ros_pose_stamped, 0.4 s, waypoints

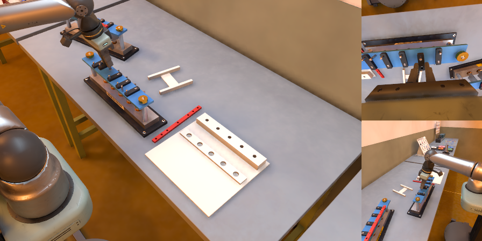R 425 264 149, 21 0 -98, 0 100 0, 16. Camera 24 -570 782, 46 52 -72, 75 -66 -1
pose: {position: {x: 0.4253, y: 0.2636, z: 0.1494}, orientation: {x: -0.001, y: 0.994, z: 0.001, w: 0.107}}
gripper: {position: 0.0155}

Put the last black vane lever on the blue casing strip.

pose: {position: {x: 0.4253, y: 0.2637, z: 0.1454}, orientation: {x: -0.001, y: 0.994, z: 0.001, w: 0.107}}
gripper: {position: 0.0000}
